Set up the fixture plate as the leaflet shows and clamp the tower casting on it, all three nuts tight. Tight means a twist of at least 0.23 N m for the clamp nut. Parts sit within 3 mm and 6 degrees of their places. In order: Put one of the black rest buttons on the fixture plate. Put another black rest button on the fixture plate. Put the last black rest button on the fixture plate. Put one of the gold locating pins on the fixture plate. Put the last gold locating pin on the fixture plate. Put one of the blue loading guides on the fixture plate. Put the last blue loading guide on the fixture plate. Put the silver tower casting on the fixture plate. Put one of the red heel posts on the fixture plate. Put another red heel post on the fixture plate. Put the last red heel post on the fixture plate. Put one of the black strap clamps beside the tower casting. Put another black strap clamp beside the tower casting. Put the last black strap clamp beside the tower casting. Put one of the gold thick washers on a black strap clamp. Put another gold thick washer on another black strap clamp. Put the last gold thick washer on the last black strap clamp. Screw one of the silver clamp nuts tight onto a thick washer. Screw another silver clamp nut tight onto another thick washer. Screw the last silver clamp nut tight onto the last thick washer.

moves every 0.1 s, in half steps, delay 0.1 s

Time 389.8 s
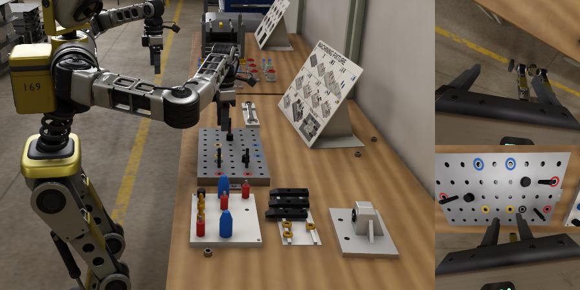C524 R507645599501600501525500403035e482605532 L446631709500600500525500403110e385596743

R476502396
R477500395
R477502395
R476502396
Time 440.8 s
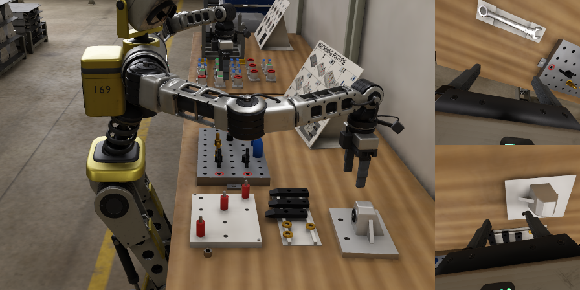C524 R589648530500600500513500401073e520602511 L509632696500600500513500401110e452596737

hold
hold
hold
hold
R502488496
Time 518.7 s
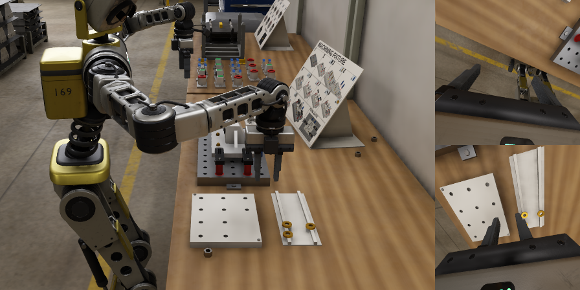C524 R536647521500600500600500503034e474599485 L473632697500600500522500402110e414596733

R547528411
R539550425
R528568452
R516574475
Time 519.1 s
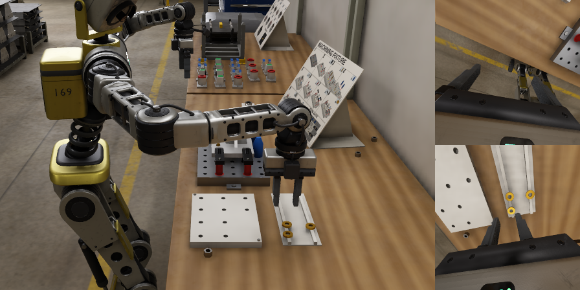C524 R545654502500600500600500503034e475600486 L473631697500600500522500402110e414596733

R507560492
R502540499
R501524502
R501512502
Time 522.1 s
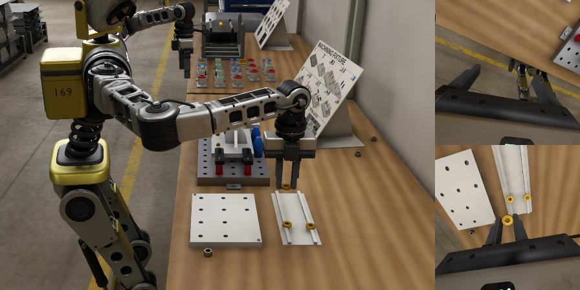C524 R544642510500600500600500503023e476598487 L473631697500600500522500402110e414596733

R475484600
R473498604
R474500605
R474500605e534496526 Le499500498
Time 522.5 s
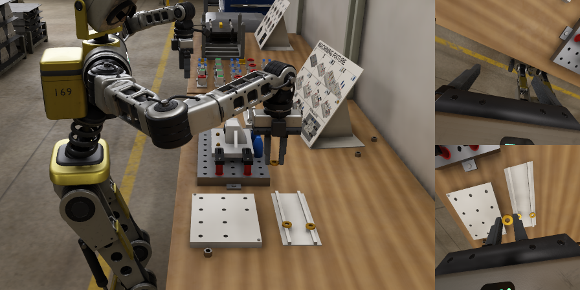C524 R538638531500600499600500503023e480598490 L473631697500600500522500402110e414596733

R473500604e538496531
R473500604e540498537
R472502605e545496546
R473502604
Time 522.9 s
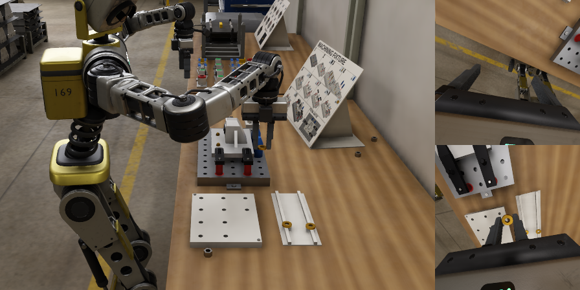C524 R532638554500600499600500503023e488597497 L473631697500600500522500402110e414596733

R475502603
R477510596
R478518584
R486524553
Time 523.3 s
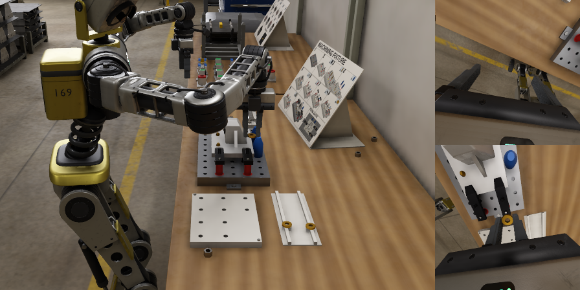C524 R527640575500600499600500503023e498597508 L473631697500600500522500402110e414597733

R495526522
R498522504
R500512500
R502504499
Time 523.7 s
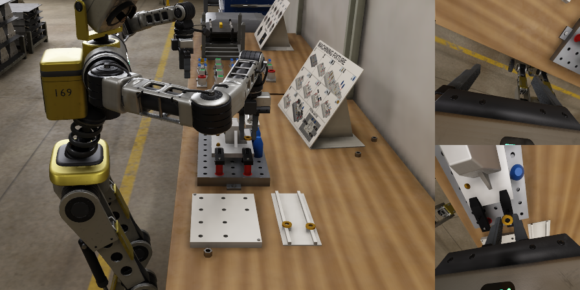C524 R526644580500600500600500503023e501600513 L473631697500600500522500402110e414597733

hold
hold
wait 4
R500506500
R500512500500500497500
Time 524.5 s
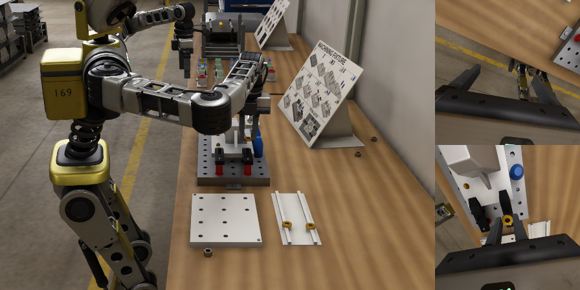C524 R526645580500600500600500503023e501600513 L473631697500600500522500402110e414597733

R498516501
R498516501500500497500
R500516500499500496500
R500516500
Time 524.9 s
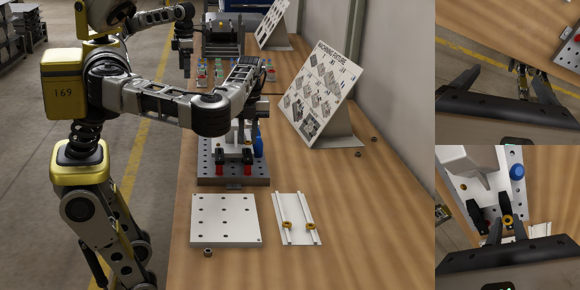C524 R526648580502600500600498503023e501601513 L473631697500600500522500402110e414597733

R500514500
R500514500499500498500
R500512500
R500512500
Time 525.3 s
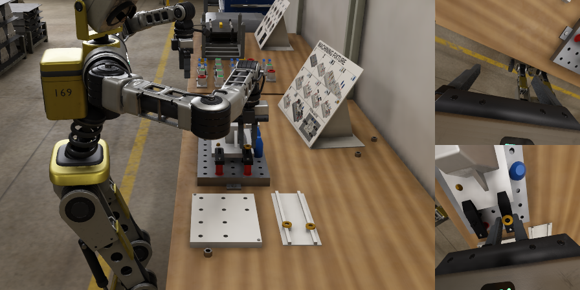C524 R526651580504600499600496503023e500602512 L473631697500600500522500402110e414597733

R500514500
R500516500
R500514500
R500510500
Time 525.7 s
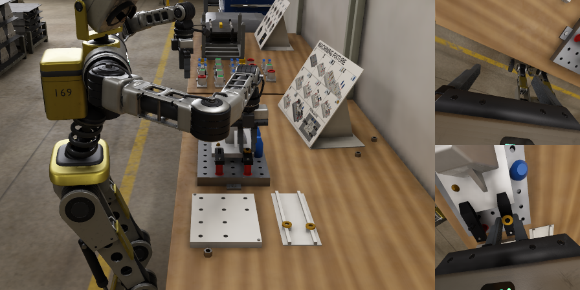C524 R526654580504600499600496503023e500604512 L473631697500600500522500402110e414597733

hold
hold
hold
R500500500500500500515
R500500500500500500509
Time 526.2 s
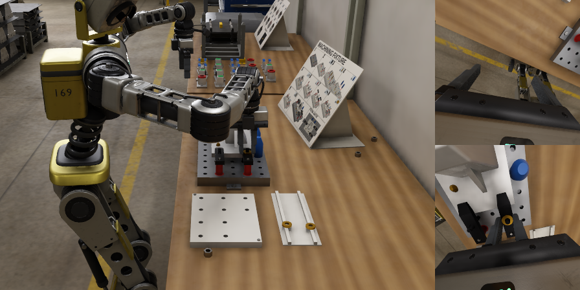C524 R526655580504600499600496503023e500604512 L473631697500600500522500402110e414597733

hold
hold
hold
hold
R500484500
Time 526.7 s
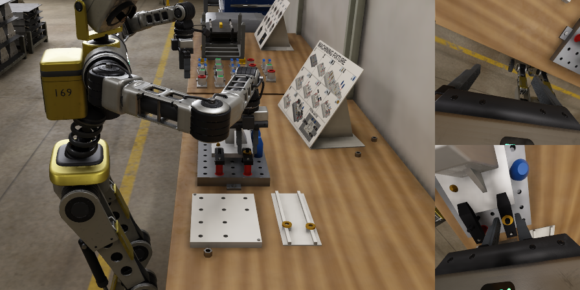C524 R526655580504600499600496503032e500604512 L473631697500600500522500402110e414597733

R502466496500502500500e499482496
R513460474500516500500e492476483
R525462449501534502500
R538476423501550502500
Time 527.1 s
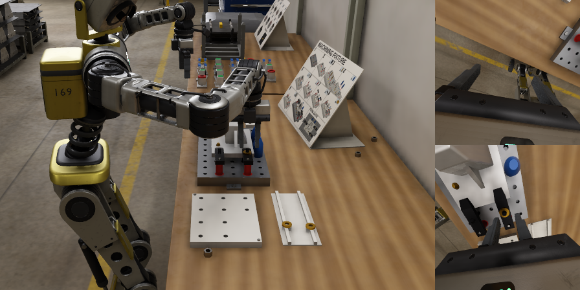C524 R527649576504600499600496495032e500601511 L473632697500600500522500402110e414596733

R547488406501560502500
R551498397501564502500
R551500397501566502500
R551500400500566500500
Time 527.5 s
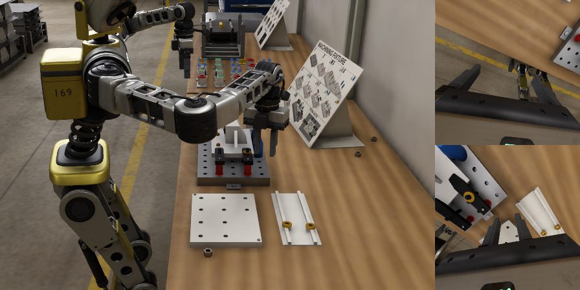C524 R538646556502600499588498452032e493600502 L473631697500600500522500402110e414596733

R551500400500564500500e480492478
R552500399500564500500
R551500397500564500500
R549504399500564500500
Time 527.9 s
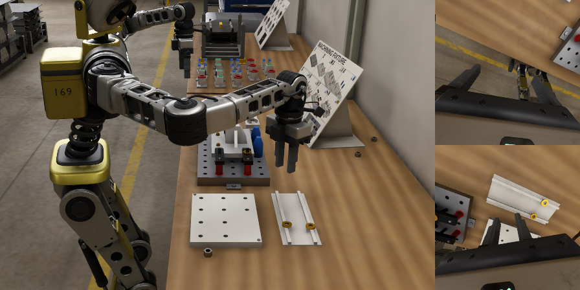C524 R549646535500600499555499417032e488599497 L473631697500600500522500402110e414596733

R549510401500564500500
R545530412502558499500
R538552429502546499500
R526570453499530498500
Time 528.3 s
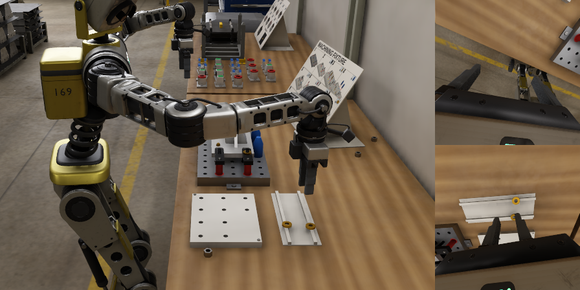C524 R558651515500600500514500401032e488600497 L473631697500600500522500402110e414596733

R515574477499516498500
R505558493
R502538499e501508502
R501522502e504500502
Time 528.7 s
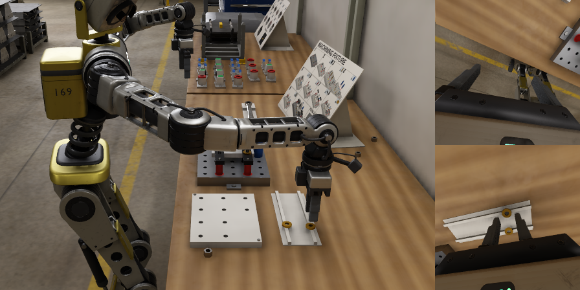C524 R561664510500600500503500400032e490605499 L473631697500600500522500402110e414596733

R501512502500500500500
hold
R498502501
hold
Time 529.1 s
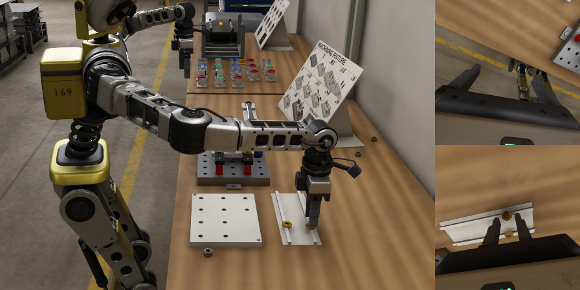C524 R561666510500600500503500400032e490605499 L473631697500600500522500402110e414596733

hold
R501510502
R500520503
R500524503
R500518500
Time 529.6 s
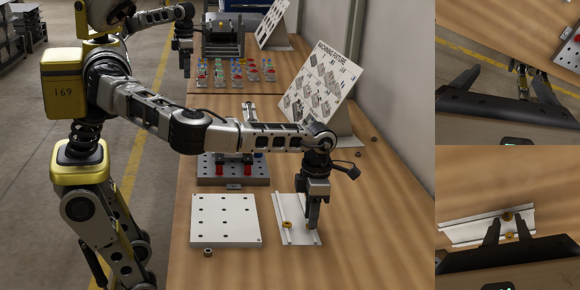C524 R561668510500600500503500400032e490606499 L473631697500600500522500402110e414596733

R500510500
hold
hold
R500500500500500500468
hold
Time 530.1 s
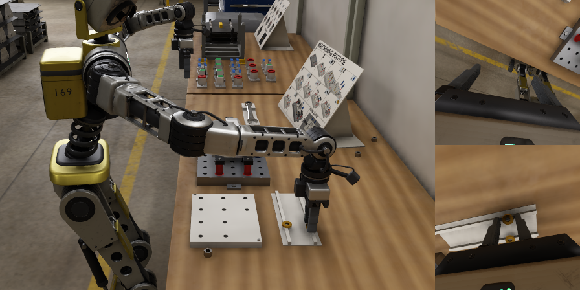C524 R561671510500600500503500400032e490607499 L473631697500600500522500402110e414596733

hold
hold
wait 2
R500484500
R500462500
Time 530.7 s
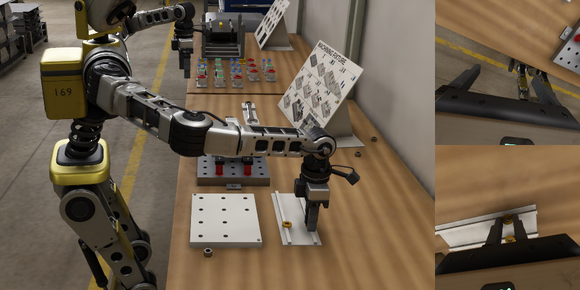C524 R561671510500600500503500400023e490607499 L473631697500600500522500402110e414596733

R500432503
R498412507
R494398515
R490398526
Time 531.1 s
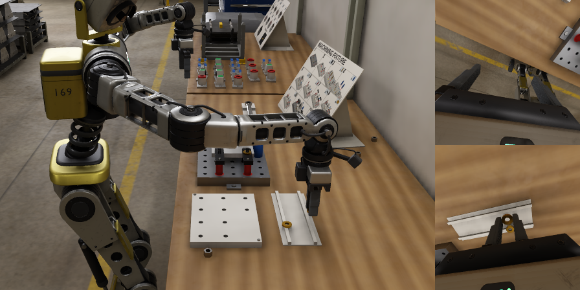C524 R561658511500600500503500400023e490603498 L473631697500600500522500402110e414596733

R484408544
R476422563e503470503 Le502500499
R471450582
R466478594
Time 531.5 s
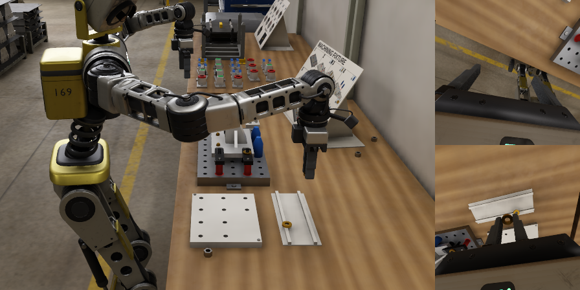C524 R558638520500600500503500400023e490597498 L473631697500600500522500402110e414596733

R463494601
R462498603
R463500604
R463502604e524496530
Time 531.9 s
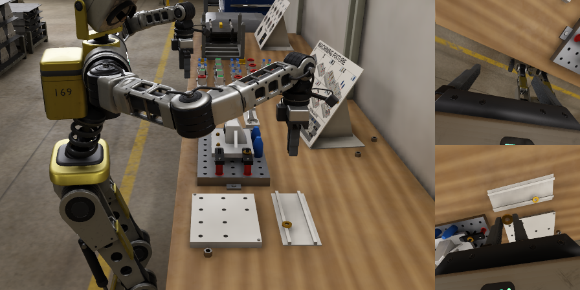C524 R550635541500600500503500400023e492596501 L473631697500600500522500402110e414596733

R463502601
R463500601
R465500603
R463500604
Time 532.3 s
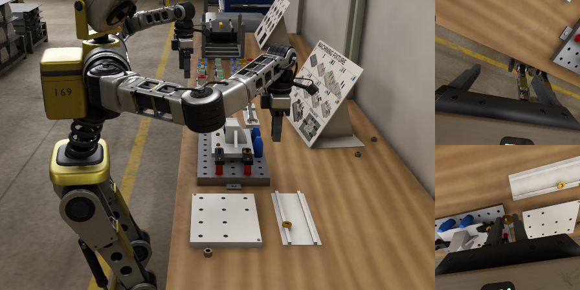C524 R542635563500600500503500400023e498596508 L473631697500600500522500402110e414596733

R462500603
R463500601e529492561
R463500601
R462500603
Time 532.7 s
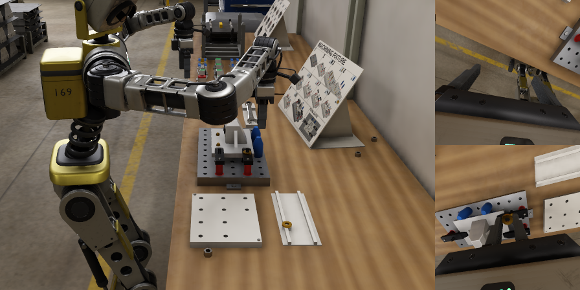C524 R534635585500600500503500400023e505596521 L473631697500600500522500402110e414596733

R462500603
R465500603
R465500603
R463500601e507490592
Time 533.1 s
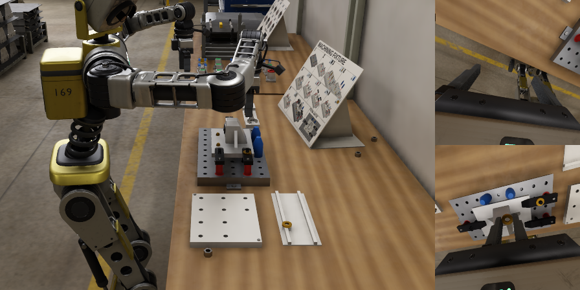C524 R526635607500600500503500400023e510595538 L473631697500600500522500402110e414596733

R463502601e500486590
R464506598e495494589
R467520590
R473532575
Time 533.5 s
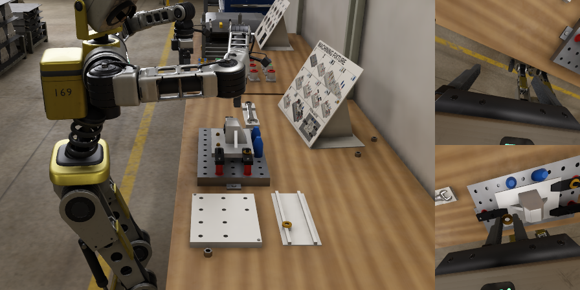C524 R518636629500600500503500400023e510593558 L473632697500600500522500402110e414596733

R484538547
R494534518
R500524503
R500512500
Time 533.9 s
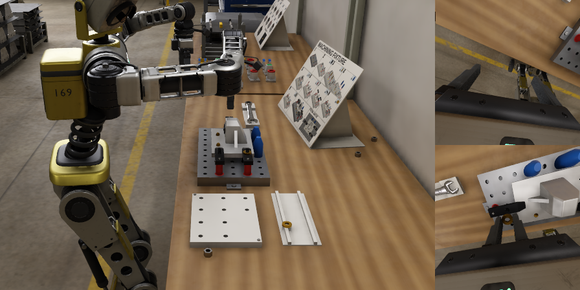C524 R514643640500600500503500400023e508597568 L473631697500600500522500402110e414597733

hold
hold
hold
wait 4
R500508500
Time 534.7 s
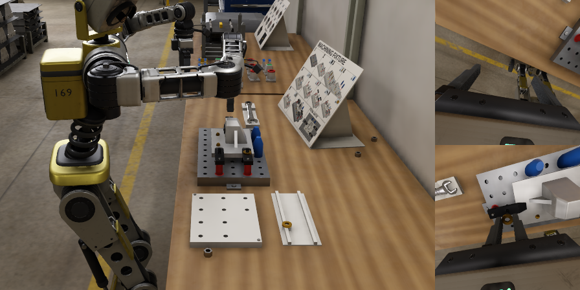C524 R514645640500600500503500400023e508598568 L473631697500600500522500402110e414597733

R500514500
R499516498
R500516500
R498516501
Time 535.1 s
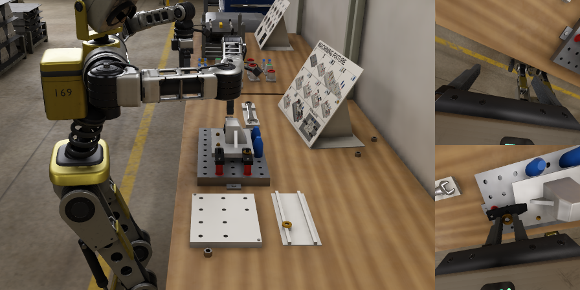C524 R514647639500600500503500400023e509599568 L473631697500600500522500402110e414597733

R498516501
R499516498
R500514500
R500512500
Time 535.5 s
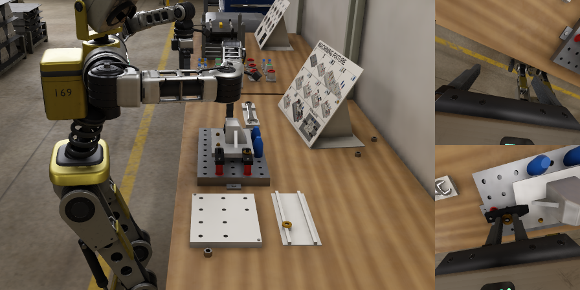C524 R514651639500600500503500400023e509601568 L473631697500600500522500402110e414597733

R500512500
R500514500
R500516500
R500514500
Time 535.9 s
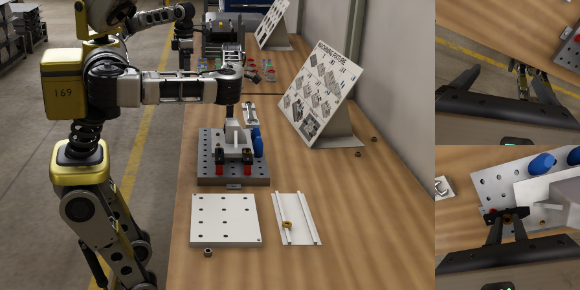C524 R514654640500600500503500400023e508602568 L473631697500600500522500402110e414597733

R500510500
hold
hold
hold
R500500500500500500515
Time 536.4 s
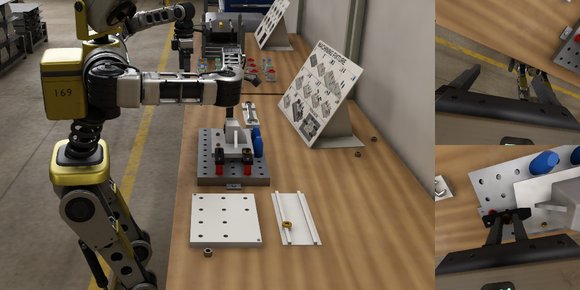C524 R514655640500600500503500400023e508604568 L473631697500600500522500402110e414597733

R500500500500500500509
hold
hold
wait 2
R500484500
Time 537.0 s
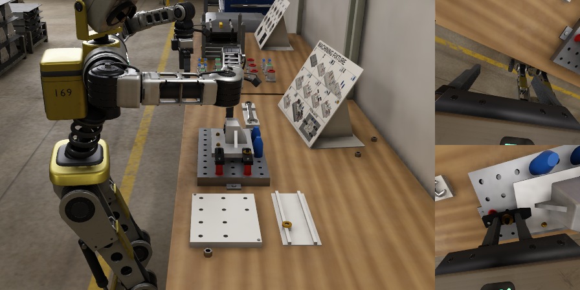C524 R514655640500600500503500400032e508604568 L473631697500600500522500402110e414597733

R500462497
R504432489e504460489
R507416474e505452478
R513420446e508458450
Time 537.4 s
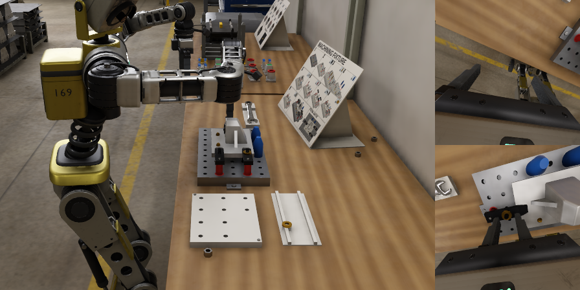C524 R514648639500600500503500400032e509599567 L473631697500600500522500402110e414596733

R520442420
R528468401
R527488393
R528500391
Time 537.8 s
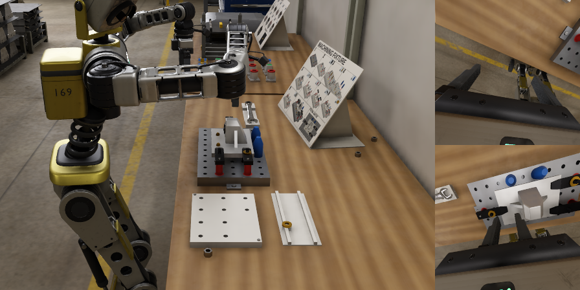C524 R518635623500600501503501400032e511593552 L473631697500600500522500402110e414596733

R528502391
R528500391e481504403
R528500391e474500408
R529500392e469498414
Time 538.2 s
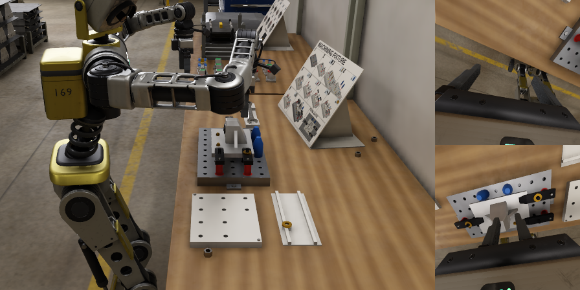C524 R524634600500600501503501400032e508595531 L473631697500600500522500402110e414596733

R529500392
R529500392
R528500391
R528500391
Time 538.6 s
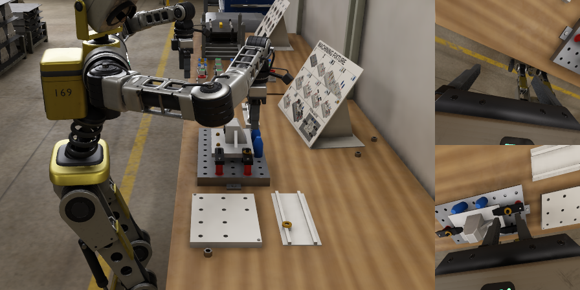C524 R530634576500600501503501400032e501596512 L473631697500600500522500402110e414596733

R529500392
R529500392
R528500391
R528500391e461498462
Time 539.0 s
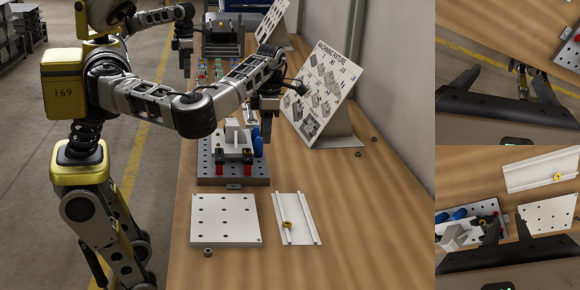C524 R536634553500600501503501400032e491597499 L473631697500600500522500402110e414596733

R529502392e464496468
R529506392e467498472
R528514395e472502479
R524538409e478506482
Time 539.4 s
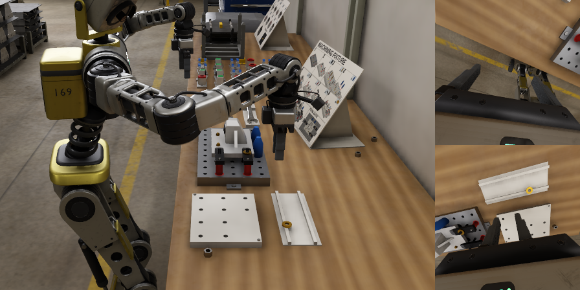C524 R542635529500600501503501400032e483597492 L473632697500600500522500402110e414596733

R519562428
R513582449
R509590470
R505588483
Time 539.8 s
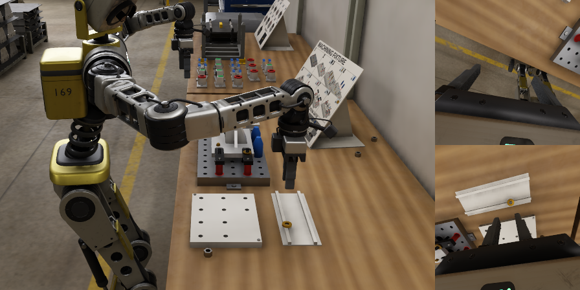C524 R547647513499600500503500400032e479599489 L473631697500600500522500402110e414596733

R501578492
R500558497
R501538502
R501520502
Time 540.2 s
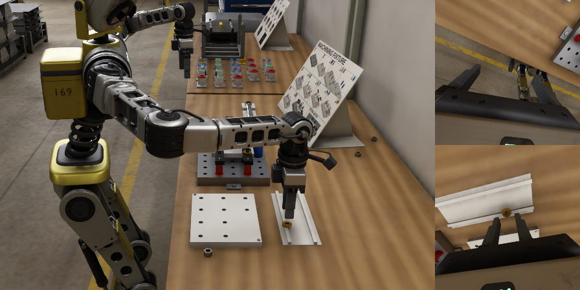C524 R547663511500600500503500400032e479603489 L473631697500600500522500402110e414596733

R500510500
hold
R498502501
hold
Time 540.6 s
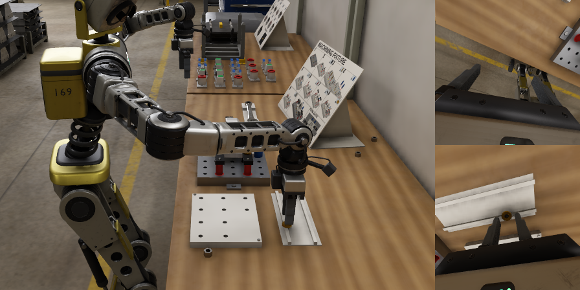C524 R547666511500600500503500400032e479604489 L473631697500600500522500402110e414596733

R500500500
R500502500
R501510502
R500520503
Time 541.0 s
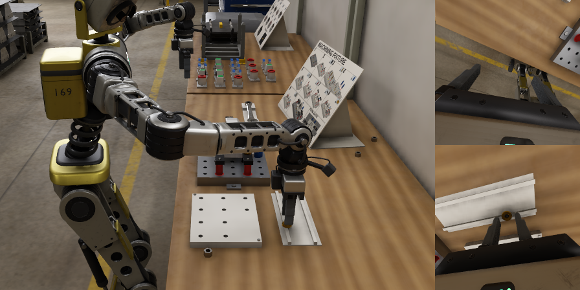C524 R547667511500600500503500400032e479604489 L473631697500600500522500402110e414596733

R498522501
R500518500
hold
hold
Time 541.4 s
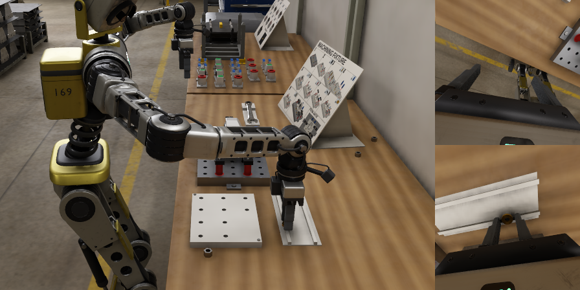C524 R547671511500600500503500400032e479605489 L473631697500600500522500402110e414596733

R500500500
R500500500500500500468
hold
hold
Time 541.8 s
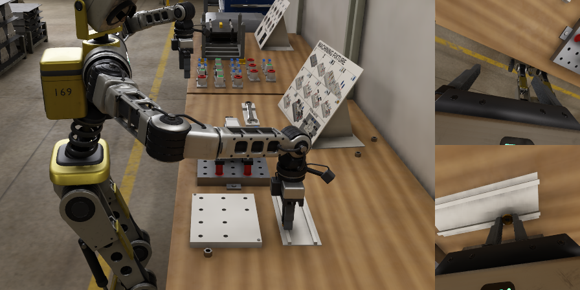C524 R547671511500600500503500400023e479606489 L473631697500600500522500402110e414596733

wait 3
R500484500
R498466501
R498438504
R496414508
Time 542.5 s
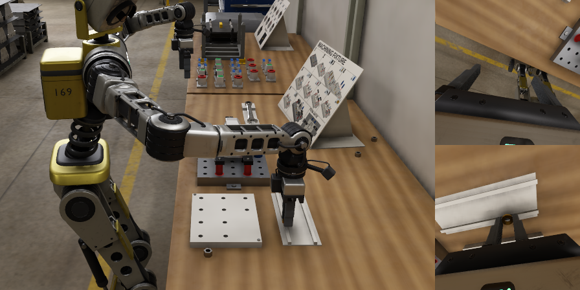C524 R547668511500600500503500400023e479605489 L473631697500600500522500402110e414596733

R490402516
R483404527e499470496
R474416544
R464430560
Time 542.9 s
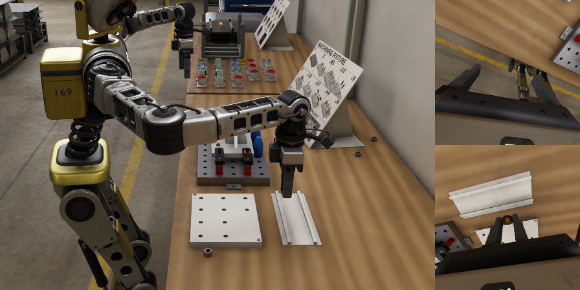C524 R545648515500600500503500400023e478600488 L473631697500600500522500402110e414596733

R453460576
R448482585
R445498591
R446500592
